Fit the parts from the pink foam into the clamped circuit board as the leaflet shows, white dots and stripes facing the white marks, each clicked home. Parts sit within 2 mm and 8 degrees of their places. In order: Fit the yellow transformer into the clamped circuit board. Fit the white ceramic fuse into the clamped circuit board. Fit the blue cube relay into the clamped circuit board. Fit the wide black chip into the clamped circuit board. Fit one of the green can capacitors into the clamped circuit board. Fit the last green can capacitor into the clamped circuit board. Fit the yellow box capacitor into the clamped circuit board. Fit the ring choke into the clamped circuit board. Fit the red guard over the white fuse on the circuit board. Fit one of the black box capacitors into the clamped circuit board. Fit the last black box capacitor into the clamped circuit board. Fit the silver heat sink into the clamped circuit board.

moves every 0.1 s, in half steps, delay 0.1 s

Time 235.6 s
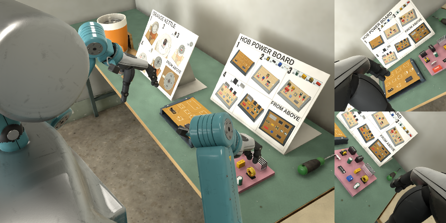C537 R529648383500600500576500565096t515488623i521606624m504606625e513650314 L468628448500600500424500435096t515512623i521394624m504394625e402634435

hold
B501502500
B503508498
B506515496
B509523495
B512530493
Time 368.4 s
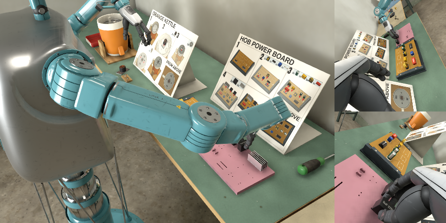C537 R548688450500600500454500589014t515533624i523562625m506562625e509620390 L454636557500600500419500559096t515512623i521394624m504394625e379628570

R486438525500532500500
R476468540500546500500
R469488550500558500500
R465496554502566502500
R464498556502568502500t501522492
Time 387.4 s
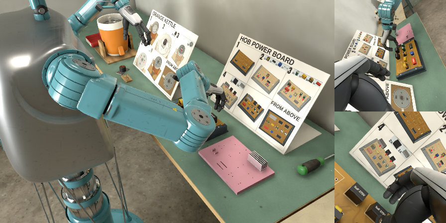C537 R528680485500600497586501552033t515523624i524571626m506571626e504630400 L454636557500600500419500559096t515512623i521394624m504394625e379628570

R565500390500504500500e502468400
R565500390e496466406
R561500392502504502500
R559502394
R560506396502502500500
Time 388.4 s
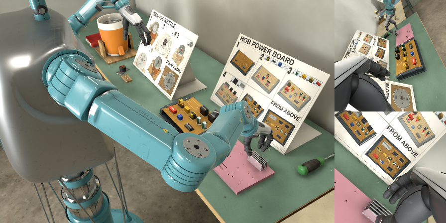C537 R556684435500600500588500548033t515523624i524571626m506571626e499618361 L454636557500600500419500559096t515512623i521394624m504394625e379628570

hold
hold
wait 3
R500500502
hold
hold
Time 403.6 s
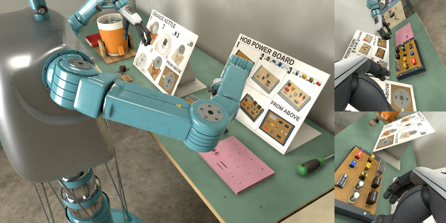C537 R533665472500600499476501597032t515523624i523570626m507570625e510615386 L454636557500600500419500559096t515512623i521394624m504394625e379628570

R519502459500462500500
R512502473500478500500
R507500488498490500500
hold
hold
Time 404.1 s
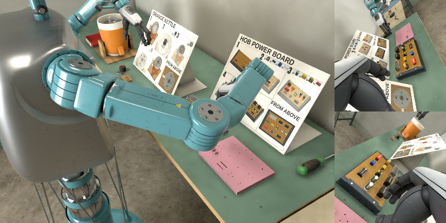C537 R537665464500600500452500588032t515523624i523570626m507570625e510615386 L454636557500600500419500559096t515512623i521394624m504394625e379628570

R500502500500500500500
hold
R500500500
hold
hold
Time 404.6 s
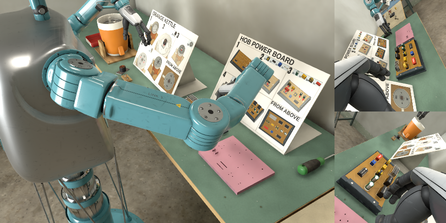C537 R537665464500600500452500588032t515523624i523570626m507570625e510615387 L454636557500600500419500559096t515512623i521394624m504394625e379628570

hold
hold
hold
hold
hold
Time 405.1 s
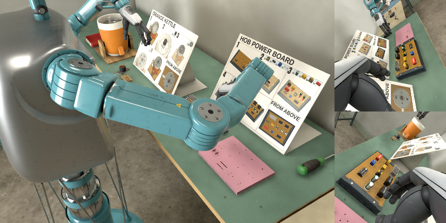C537 R537665464500600500452500588032t515523624i523570626m507570625e510615387 L454636557500600500419500559096t515512623i521394624m504394625e379628570

done
